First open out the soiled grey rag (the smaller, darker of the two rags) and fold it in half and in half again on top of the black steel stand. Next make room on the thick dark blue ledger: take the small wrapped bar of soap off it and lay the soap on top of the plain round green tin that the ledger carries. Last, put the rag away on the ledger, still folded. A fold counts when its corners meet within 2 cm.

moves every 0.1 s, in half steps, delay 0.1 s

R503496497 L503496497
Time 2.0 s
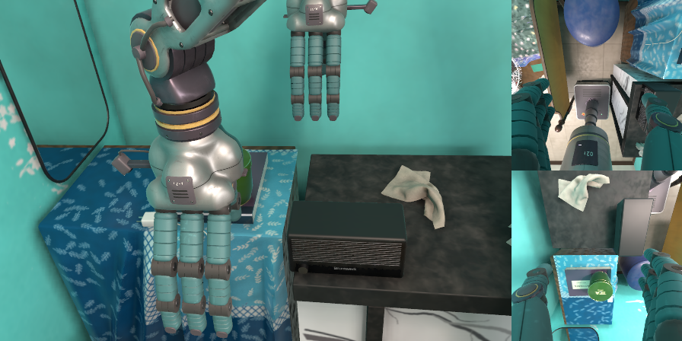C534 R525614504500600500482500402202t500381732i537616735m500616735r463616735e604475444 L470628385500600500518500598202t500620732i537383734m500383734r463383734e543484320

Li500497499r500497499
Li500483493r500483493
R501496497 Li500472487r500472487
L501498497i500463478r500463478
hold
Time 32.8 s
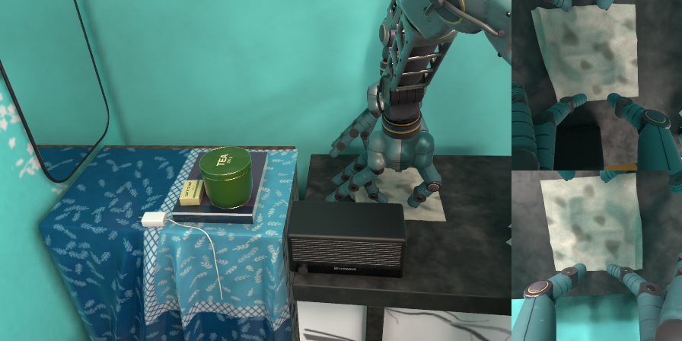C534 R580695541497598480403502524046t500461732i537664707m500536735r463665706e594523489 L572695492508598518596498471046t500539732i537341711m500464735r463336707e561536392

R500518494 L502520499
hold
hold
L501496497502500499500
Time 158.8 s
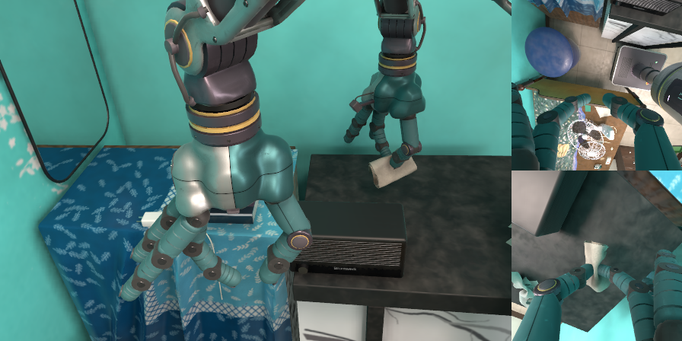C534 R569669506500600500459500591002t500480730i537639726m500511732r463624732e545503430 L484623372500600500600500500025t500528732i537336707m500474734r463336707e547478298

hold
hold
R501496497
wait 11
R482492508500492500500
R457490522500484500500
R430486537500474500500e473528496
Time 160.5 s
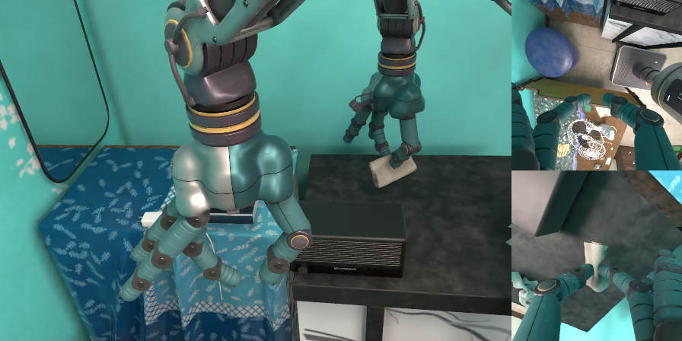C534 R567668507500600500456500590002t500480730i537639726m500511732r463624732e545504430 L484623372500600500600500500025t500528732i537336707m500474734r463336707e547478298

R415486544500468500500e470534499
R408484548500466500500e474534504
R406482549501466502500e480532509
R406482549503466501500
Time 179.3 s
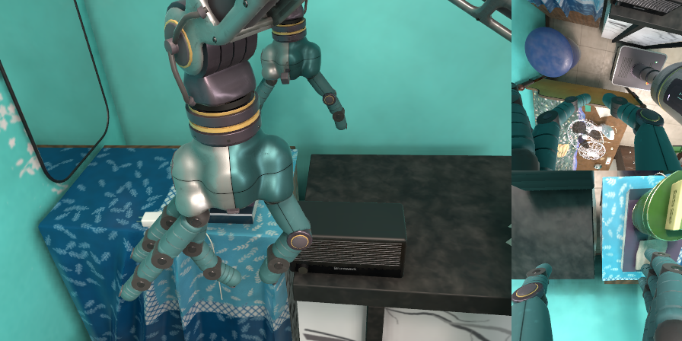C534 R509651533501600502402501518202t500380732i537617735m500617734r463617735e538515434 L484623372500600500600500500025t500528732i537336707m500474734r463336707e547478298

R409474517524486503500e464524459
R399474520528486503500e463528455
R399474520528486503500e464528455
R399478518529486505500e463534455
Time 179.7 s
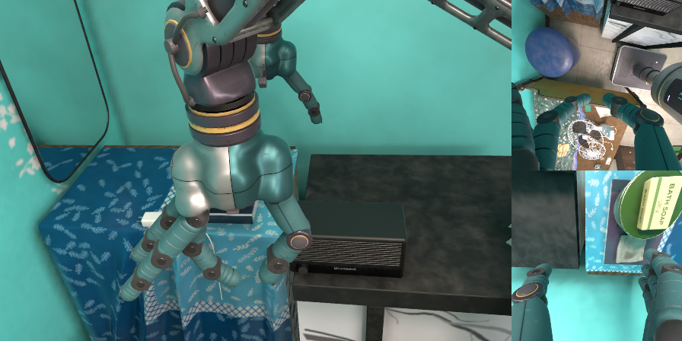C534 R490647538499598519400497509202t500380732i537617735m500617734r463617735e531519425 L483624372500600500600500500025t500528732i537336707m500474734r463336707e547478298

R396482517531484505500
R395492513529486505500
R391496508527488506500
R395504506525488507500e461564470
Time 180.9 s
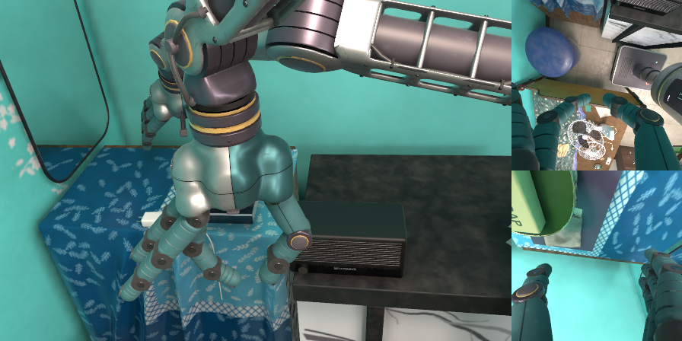C534 R434658542488584553401494488202t500380732i537617735m500617734r463617735e514555414 L484623372500600500600500500025t500528732i537336707m500474734r463336707e547478298

R481542487
R491522490
hold
hold
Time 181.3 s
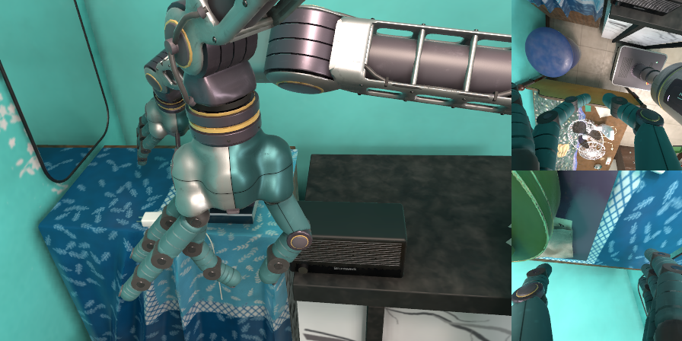C534 R430666541488584553401493487202t500380732i537617735m500617734r463617735e513560414 L484624372500600500600500500025t500528732i537336707m500474734r463336707e547478298

hold
hold
hold
R502496499
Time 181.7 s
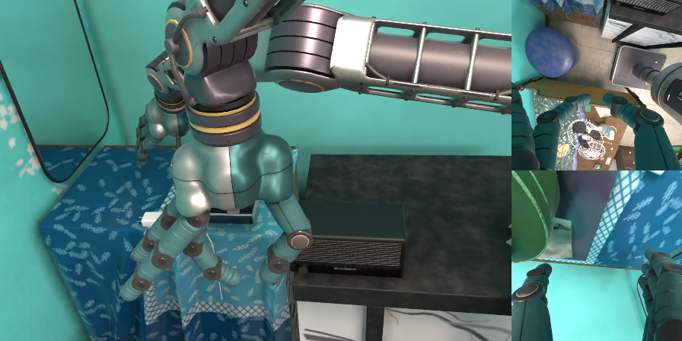C534 R430666541486583553401492487202t500380732i537617735m500617734r463617735e513559414 L484623372500600500600500500025t500528732i537336707m500474734r463336707e547478298

hold
hold
R504494499
hold
hold
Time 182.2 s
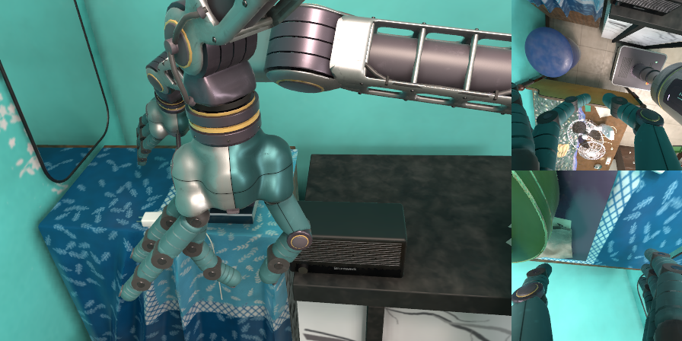C534 R430666542486583553401492487202t500380732i537617735m500617734r463617735e513559415 L484623372500600500600500500025t500528732i537336707m500474734r463336707e547478298

R510474499
R518448503498502501500e503484503
R528420508497504499500
R536408507495504497500
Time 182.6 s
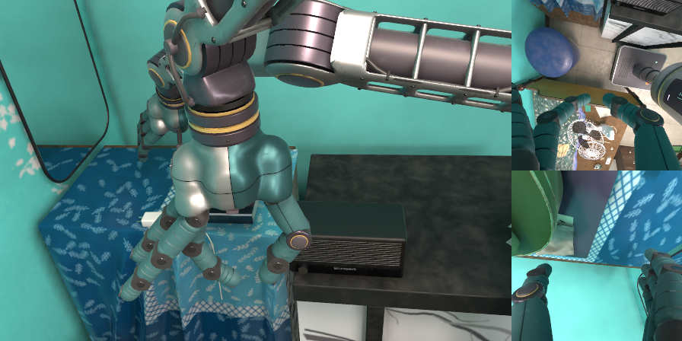C534 R432660542487584553401492487202t500380732i537617735m500617734r463617735e514553414 L484624372500600500600500500025t500528732i537336707m500474734r463336707e547478298

R550408505493506498500
R566416504491508499500
R583434497489510497500
R595448488486512494500e523444505
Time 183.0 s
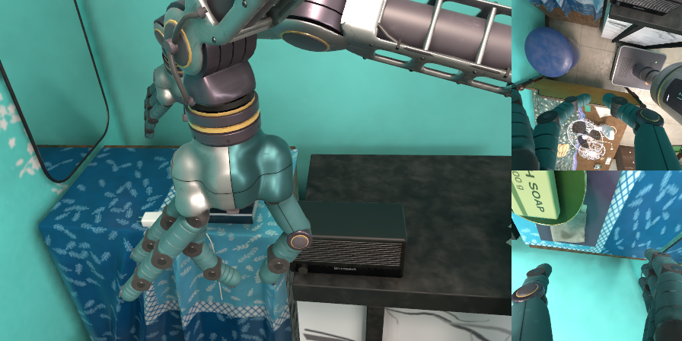C534 R443643544488586550401492491202t500380732i537617735m500617734r463617735e519536413 L484623372500600500600500500025t500528732i537336707m500474734r463336707e547478298

R603460486484514495500e521454506
R605464485484514495500e521456508
R608470482483514493500e524458509
R607472478483514493500e524458509
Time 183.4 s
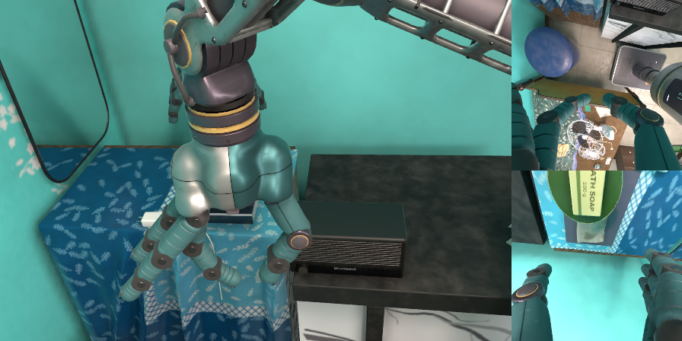C534 R465636541493591541400493500202t500380732i537617735m500617734r463617735e526522412 L484624372501600500600499500025t500528732i537336707m500474734r463336707e547478298

R607480474484512495500e524460503
R606484470486510496500
R607490466487510494500
R606490464489510493500e522466491
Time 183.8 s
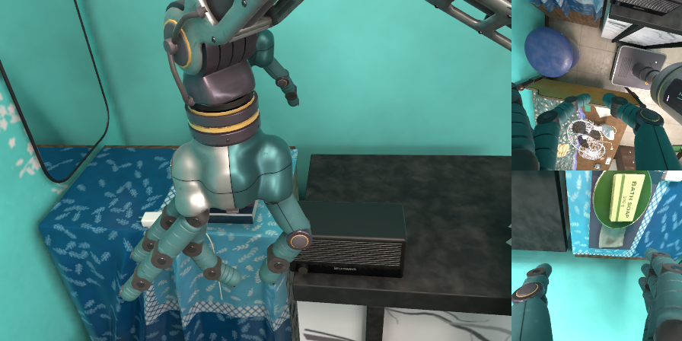C534 R486633535497594533400494507202t500380732i537617735m500617734r463617735e533509411 L484624372501600500600499500025t500528732i537336707m500474734r463336707e547478299

R605494462489510493500e522470491
R605494460490508495500e525470494
R604494463489508493500e524472496
R596494465489508493500e521476500
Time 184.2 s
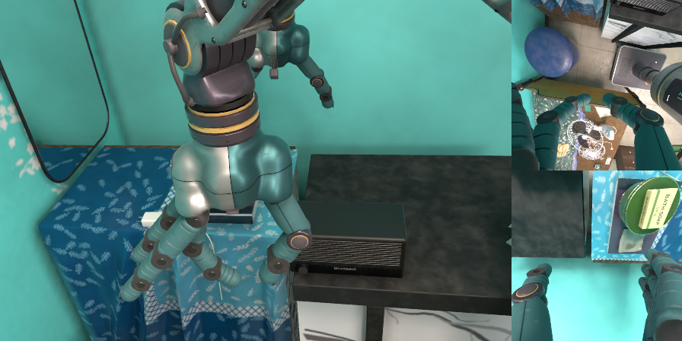C534 R508633528500596527401496513202t500380732i537617735m500617734r463617735e542499409 L484624372501600500600499500025t500528732i537336707m500474734r463336707e547479298

R577494473490508495500e513486502
R557496480492506496500
R530496488
R513496494
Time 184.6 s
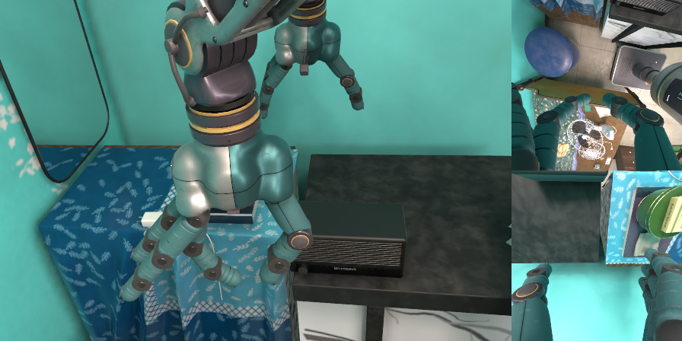C534 R522633523501598522401497517202t500380732i537617735m500617734r463617735e546494409 L484623372500600500600500500025t500528732i537336707m500474734r463336707e547479298

hold
hold
hold
hold
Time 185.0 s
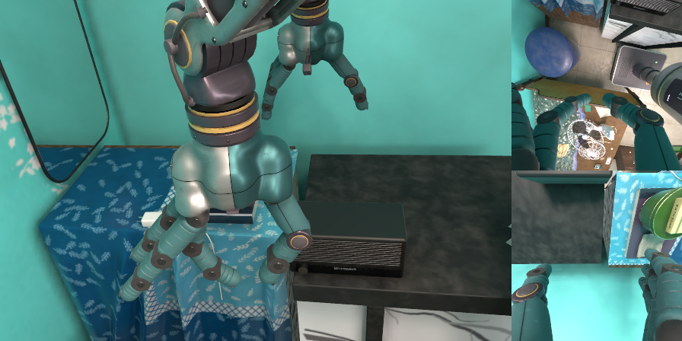C534 R523633522503598521402499517202t500380732i537617735m500617734r463617735e546495409 L484624372500600500600500500025t500528732i537336707m500474734r463336707e547478298

hold
hold
hold
hold
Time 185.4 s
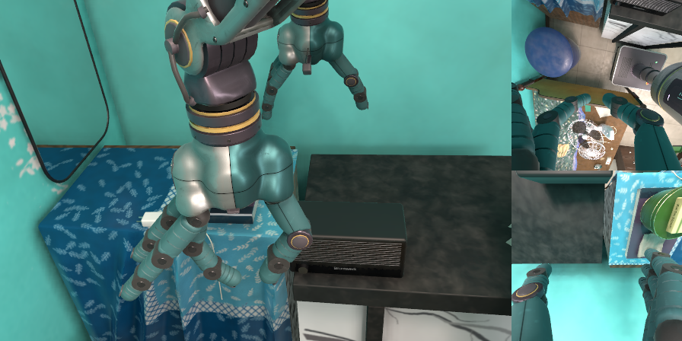C534 R523633522503598521402500517202t500380732i537617735m500617734r463617735e546495409 L484623372500600500600500500025t500528732i537336707m500474734r463336707e547478298

hold
hold
hold
hold
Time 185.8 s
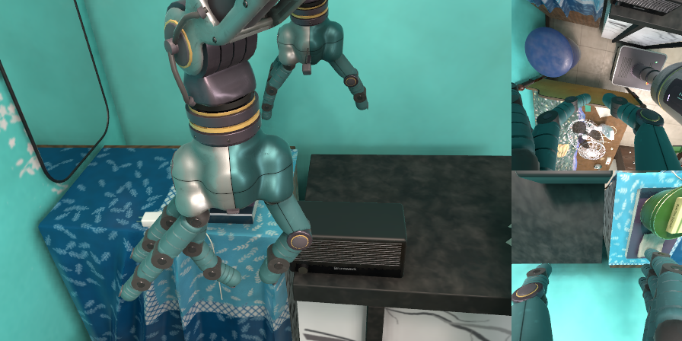C534 R523633522503598521402500517202t500380732i537617735m500617734r463617735e545495409 L484623372500600500600500500025t500528732i537336707m500474734r463336707e547478298

hold
hold
hold
hold
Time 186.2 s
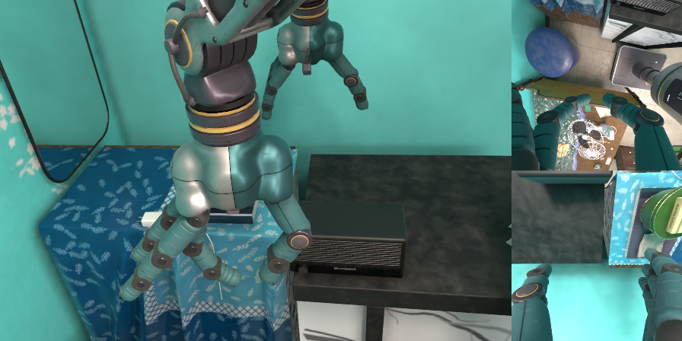C534 R523633522503598521402500517202t500380732i537617735m500617734r463617735e545495409 L484623372500600500600500500025t500528732i537336707m500474734r463336707e547478298

done
